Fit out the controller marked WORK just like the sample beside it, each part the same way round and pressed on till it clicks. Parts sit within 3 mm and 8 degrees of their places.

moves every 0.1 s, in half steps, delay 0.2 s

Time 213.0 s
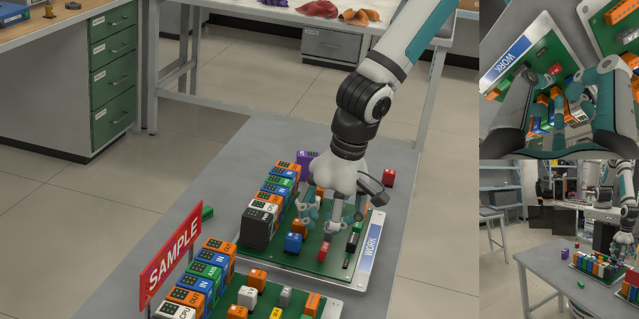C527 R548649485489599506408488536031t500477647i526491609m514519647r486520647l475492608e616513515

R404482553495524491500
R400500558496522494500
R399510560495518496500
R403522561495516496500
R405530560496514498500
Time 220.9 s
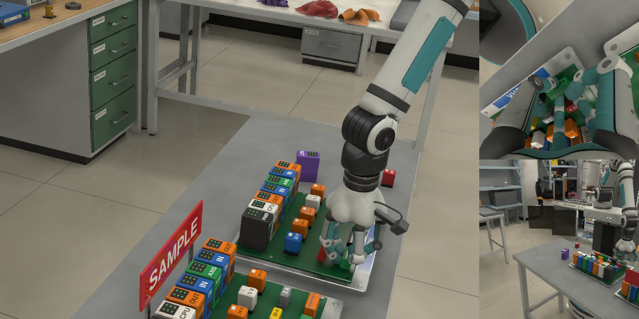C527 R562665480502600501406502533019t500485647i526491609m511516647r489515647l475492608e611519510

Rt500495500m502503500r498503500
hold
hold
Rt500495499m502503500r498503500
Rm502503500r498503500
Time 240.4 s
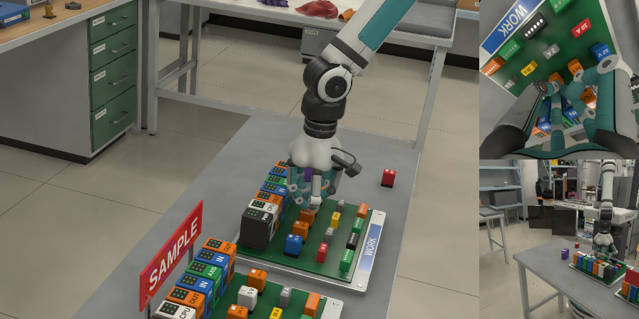C527 R546655508500600500406500533001t500492647i526491609m505506647r491503646l475492608e609514527

R504522502
R504524502
R503520499
R503516497
R503502499
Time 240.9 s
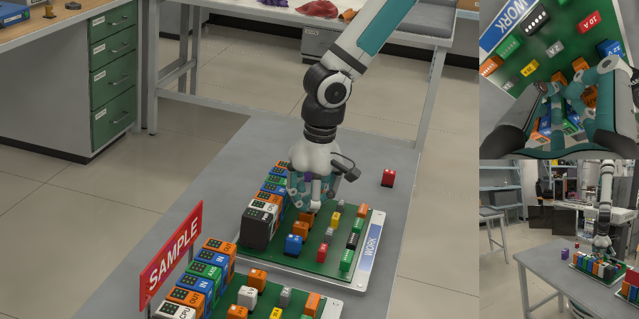C527 R546658510499600500406499533000t500493646i526491609m505506646r490503646l475492608e607516527

R504486502
R508478512r501500500
R512476529
R518486544
R520494552
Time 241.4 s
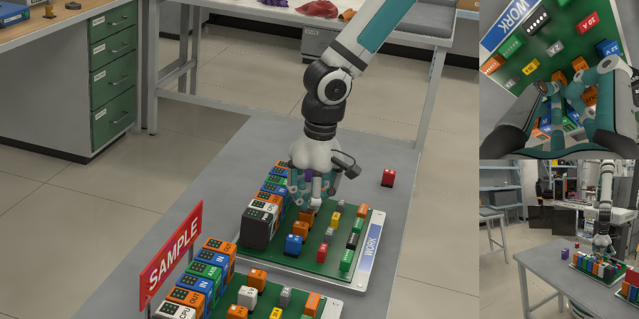C527 R546656510500600500406500533001t500493647i526491609m505506647r490504646l475492608e609514527

R515504541
R510510524
R507518509
R503522503
R502522501
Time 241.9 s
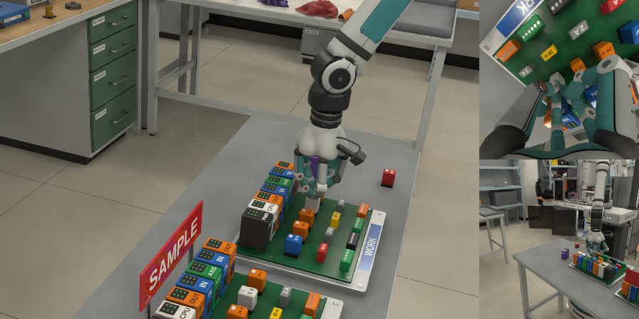C527 R550656521500600500406500533001t500493647i526491609m505506647r490504646l475492608e611512532

R504524502
hold
hold
R504502502
R505486504
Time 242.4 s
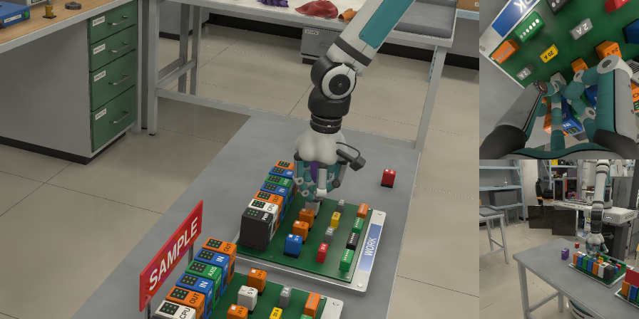C527 R550658521499600500406499533000t500493646i526491609m505506646r490503646l475492608e609513532

R508478516
R512476529
R518486544
R520496552
R515504541
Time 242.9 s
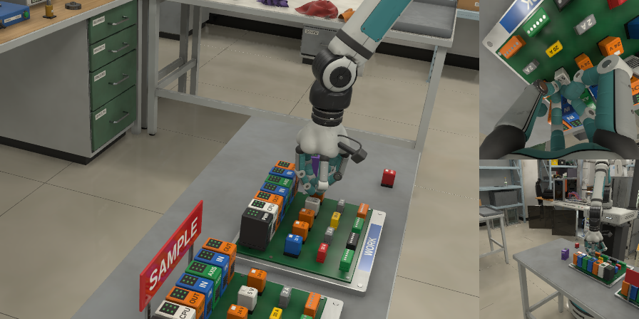C527 R551655524500600500406500533001t500492647i526491609m506506647r490504646l475492608e612511534

R510510524
R505518509
R503522503
R504520502
R504524502
